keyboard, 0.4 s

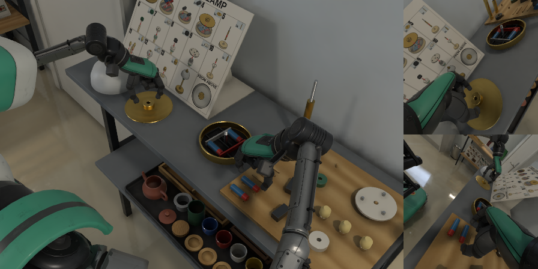R 121 735 603, 0 100 -1, -68 0 73, 36, tips 15 12 124, 15 81 125, 6 44 74, -10 40 66, -21 39 59. L -144 744 891, 0 100 0, -95 0 -31, 29, tips 15 -17 124, 15 -77 125, 6 -44 75, -10 -40 66, -21 -39 59. Base. Camera 770, 1 71 71, 100 -1 0

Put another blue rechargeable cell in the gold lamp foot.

R> f15 w1 x9 thumb 0 3 0 index 0 -6 0
